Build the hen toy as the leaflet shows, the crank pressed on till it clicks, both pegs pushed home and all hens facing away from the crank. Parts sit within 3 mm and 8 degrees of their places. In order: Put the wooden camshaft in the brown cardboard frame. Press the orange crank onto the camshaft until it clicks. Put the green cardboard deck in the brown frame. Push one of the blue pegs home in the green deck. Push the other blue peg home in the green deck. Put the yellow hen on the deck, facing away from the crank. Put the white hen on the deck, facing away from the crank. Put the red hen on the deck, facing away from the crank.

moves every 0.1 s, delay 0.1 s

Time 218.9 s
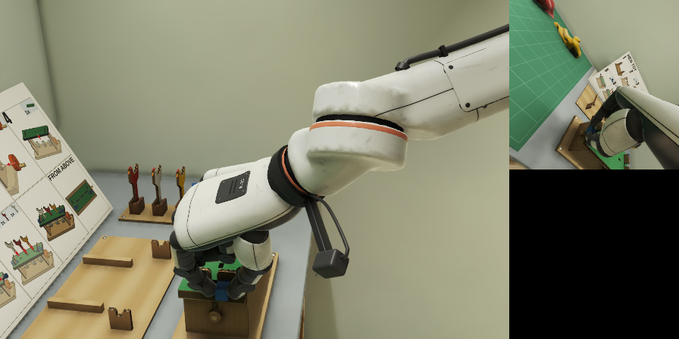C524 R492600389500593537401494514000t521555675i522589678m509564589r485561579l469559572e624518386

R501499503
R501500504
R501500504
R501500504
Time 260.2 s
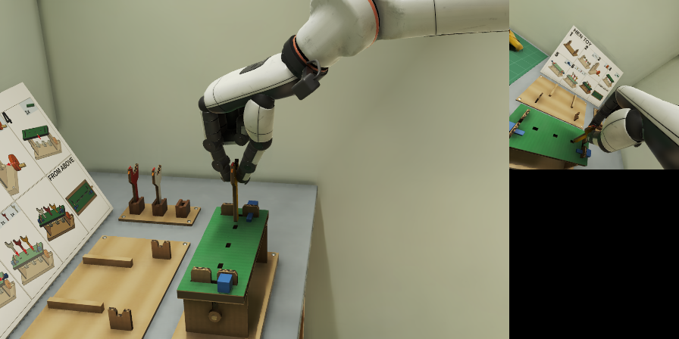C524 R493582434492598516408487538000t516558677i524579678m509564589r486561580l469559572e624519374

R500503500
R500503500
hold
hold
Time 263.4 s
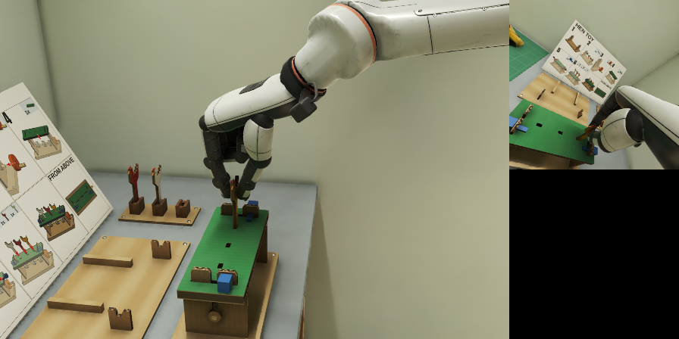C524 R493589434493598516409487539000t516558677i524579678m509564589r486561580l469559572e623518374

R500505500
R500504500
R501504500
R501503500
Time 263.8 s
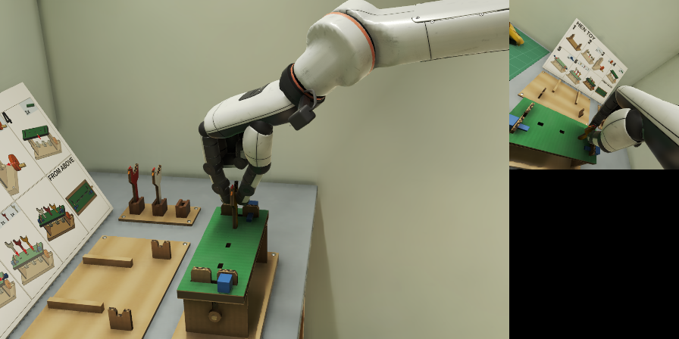C524 R493591434493598516409487539000t516558677i524579678m509564589r486561580l469559572e623518375

R500502500
hold
hold
R501500500
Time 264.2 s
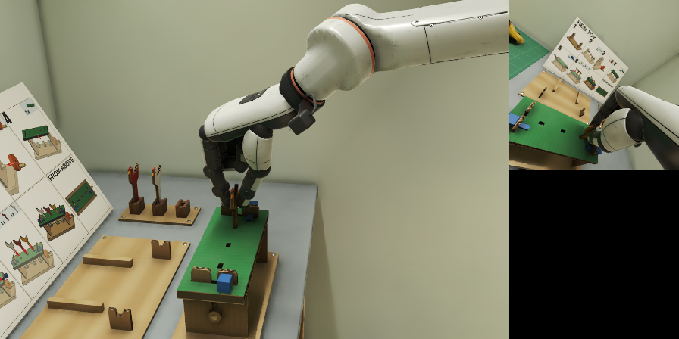C524 R493592434493598516409487539000t516558677i524579678m509564589r486561580l469559572e623518375

hold
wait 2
Rt501505499i500495499
Rt500501500i500499500
Rt500499500i500501500
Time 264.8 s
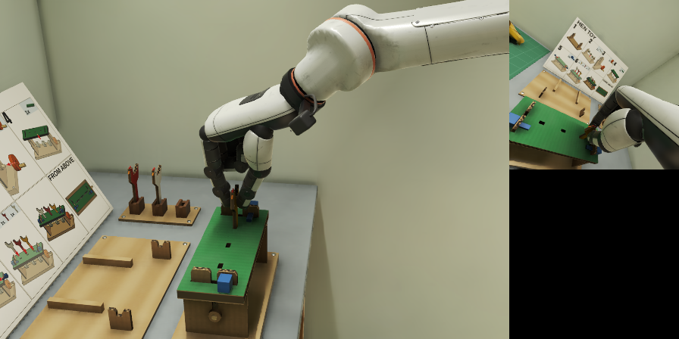C524 R493592434493598516409487539000t516557677i523579679m509564589r486561580l469559572e623518375

Rt500499500i500502500
Rt501498499i500502499
Rt501497500i500503500
Rt503490500i499508500m500498504r500500504l501498504
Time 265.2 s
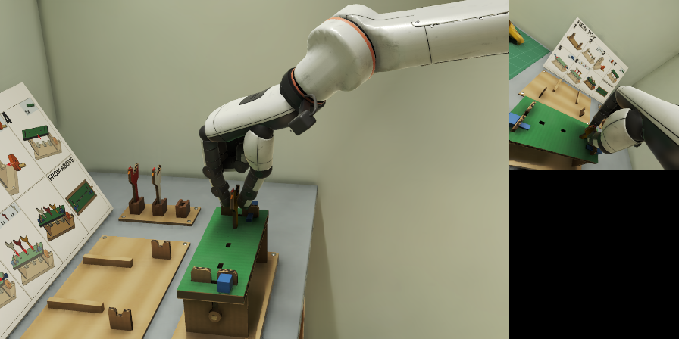C524 R493592434493598516409487539000t516555677i523581678m509564589r486561580l469559572e623518375

Rt504491500m500497506r500499506l500498504
Rt504494500i499503500m500499510r500495507l501497508
Rm500500505r500497508l500499505
Rm500500503r500501505l501500505
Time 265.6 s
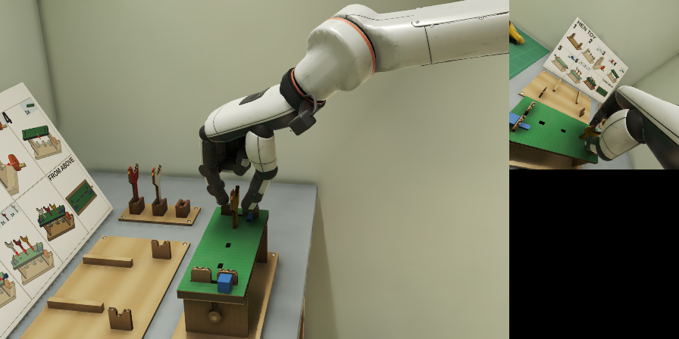C524 R493592434493598516409487539007t520546677i522588679m509561597r486557586l469556579e623518375

Rm500500503r500501505l501500502
Rt501501500r500500503l501500502
Rm500500503r500499502l500500502
Rm499500503r500499502l500500502
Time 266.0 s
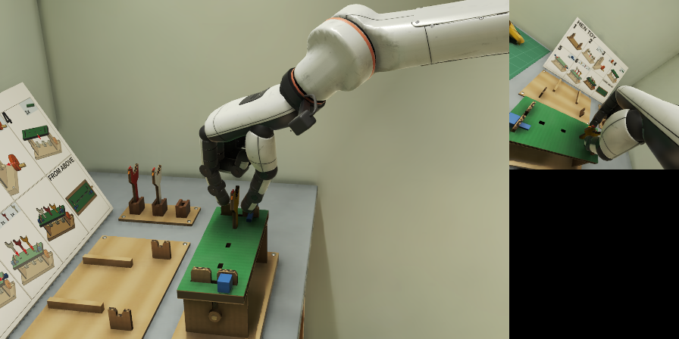C524 R493592434493598516409487539006t521547677i522587679m509562601r486558593l469556583e623518375

R500497500m499500503
R500492500m500500503l501499501
R499486501m500501503
R499480501
R499475501
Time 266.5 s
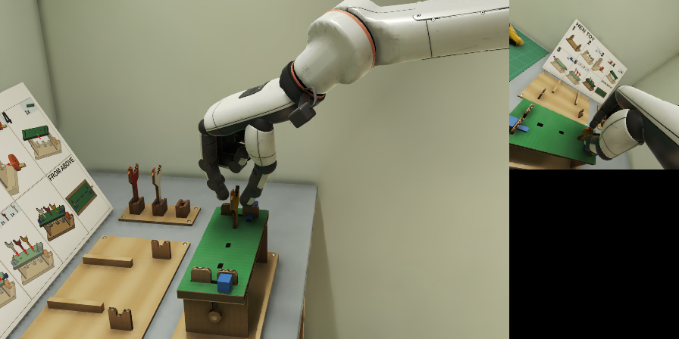C524 R493589434492598516409487539006t521547677i522586679m509561605r486557594l470556584e623518375

R499469502
R494472509
R487484519500499499500
R481496526500497499500
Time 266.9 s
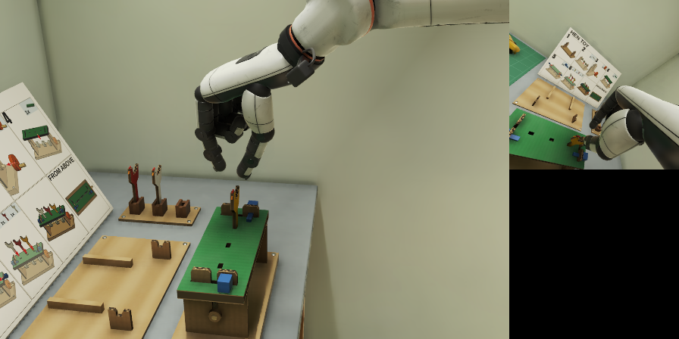C524 R492577436492598516409486539006t521547677i522586679m509562606r486557594l470556584e622518375

R480503528500497499500
R481506529500498500500
R481508528500498500500
R480507529501498500500
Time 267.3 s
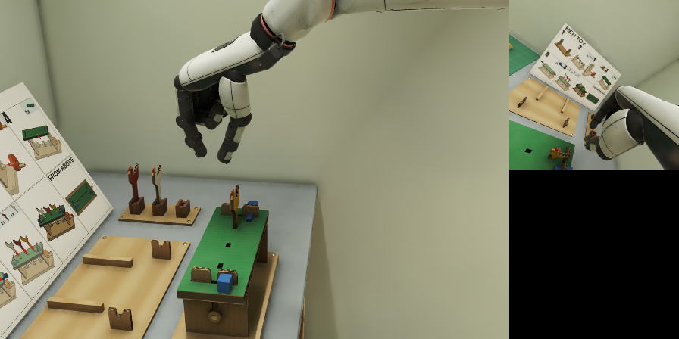C524 R483577447494599515407489535006t521547677i522586679m509562606r486557594l470556584e609516381

R480505530501498500500
R480505530501497501500
R481505529501497501500
R481505529501498501500
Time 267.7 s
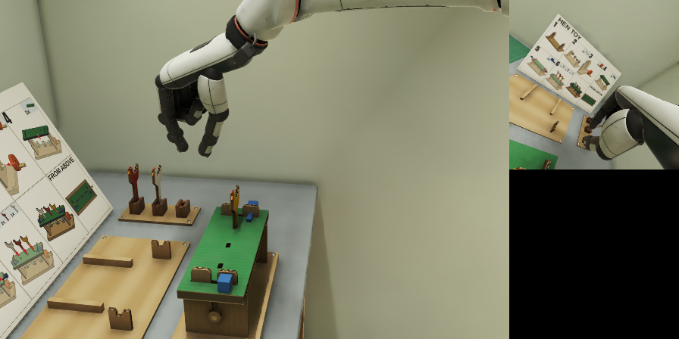C524 R474580460495599515406490531006t521547677i522586679m509562606r486557594l470556584e596517389

R480505530501498500500
R480506530500498500500
R480506530501498501500
R480506530501497501500
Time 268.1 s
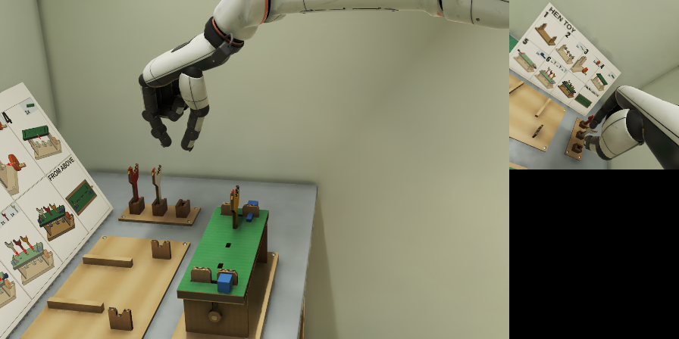C524 R465582473495599515404491528006t521547677i522586679m509562606r486557594l470556584e584520398

R480505529501497501500
R481507529501498501500
R482511527501498501500
R487517521501498500500
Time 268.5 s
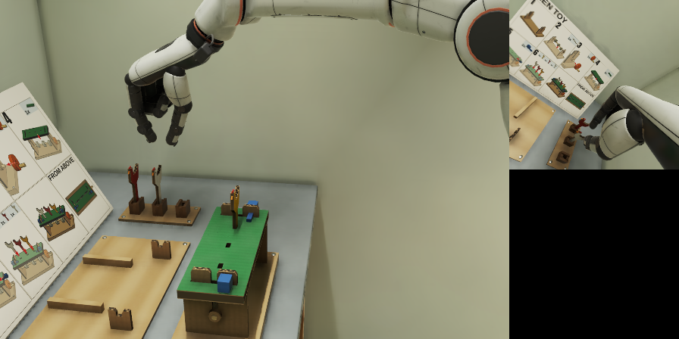C524 R456585486495599515403491524006t521547677i522586679m509562606r486557594l470556584e573527409

R494521511
R499520502
R501516499
R501511499
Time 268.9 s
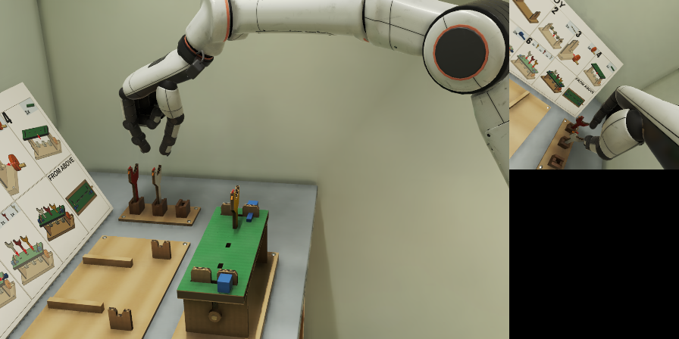C524 R452594492495599515403492522006t521547677i522586679m509562606r486557594l470556584e568531414

R500506499
R500503499
hold
hold
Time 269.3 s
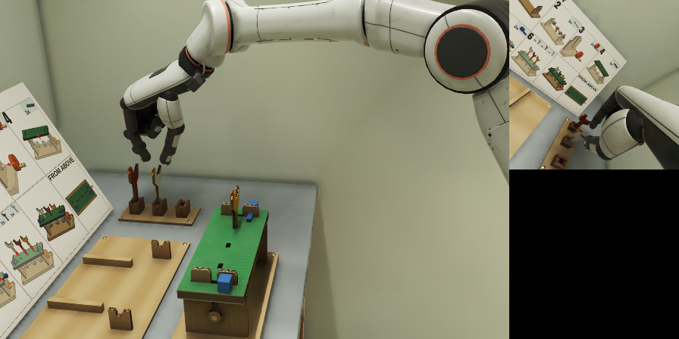C524 R452598492495599515403491522006t521547677i522586679m509562606r486557594l470556584e568531414

hold
hold
R501499499
hold
R501498499
R501498499
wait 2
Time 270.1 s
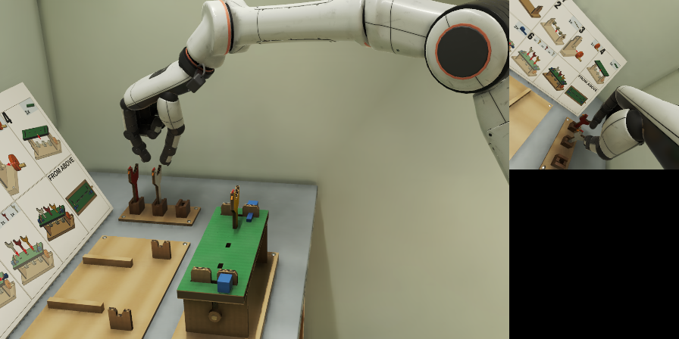C524 R452598491495599516403491522006t521547677i522586679m509562606r486557594l470556584e568531414

R501501499
R501504499
R502506499
R502508499
R502511499
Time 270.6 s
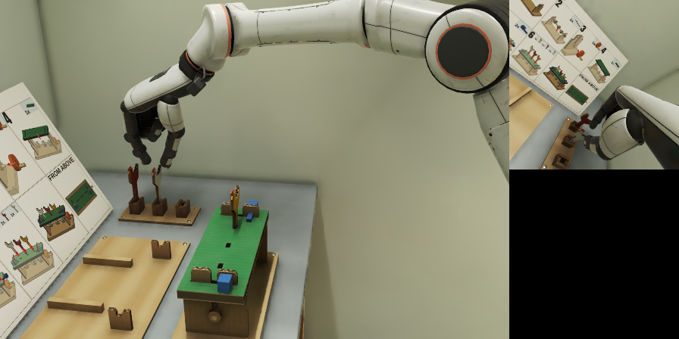C524 R452600491495599516403491522006t521547677i522586679m509562606r486557594l470556584e568531414

R501513499
R501513499
R501511499
R500507499
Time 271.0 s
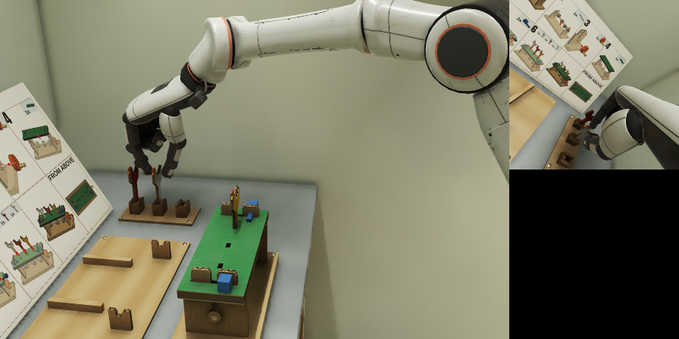C524 R453605491495599516403491522006t521547677i522586679m509562606r486557594l470556584e568531414

R500504500
R500502500
R501501500
hold
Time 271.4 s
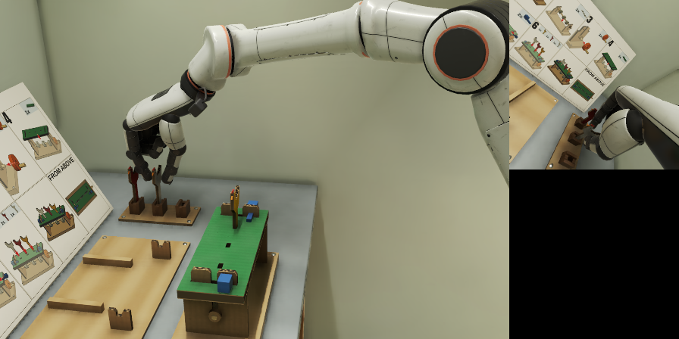C524 R452608491495599516403491522006t521547677i522586679m509562606r486557594l470556584e568531414

hold
hold
Rt500506500i500494500
hold
Rt500506500i500493500
